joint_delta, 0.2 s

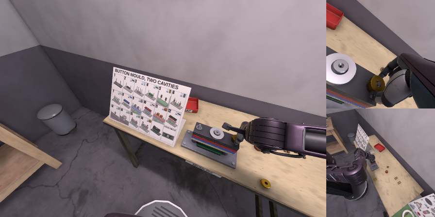R joints 111 43 -122 130 -127 74 -73, 459 -127 149, 0 1 -100, 98 -19 0, 14, tips 11 21 104, 13 59 105, 6 38 53, -9 36 47, -18 35 42. Torso joints 682. Base. Camera 124 31 564, 63 30 -72, 43 -90 0

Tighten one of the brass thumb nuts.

R551408447473584547675486t504521493i503479493m500500500r500500500l500500500 T498 B500500500
